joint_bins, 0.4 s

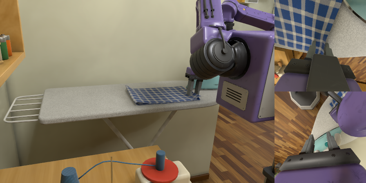R joints 103 31 101 107 59 130 -113, 415 -60 1082, 0 0 -100, 58 82 0, 42. L joints 148 -11 27 111 -4 -46 53, 420 67 905, 0 9 -100, 0 -100 -9, 31. Torso joints 726. Camera -472 647 1256, 90 -30 -32, -30 -95 3

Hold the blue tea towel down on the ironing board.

128 128 128 128 128 128 128 115 136 132 131 127 134 117 131 126 128
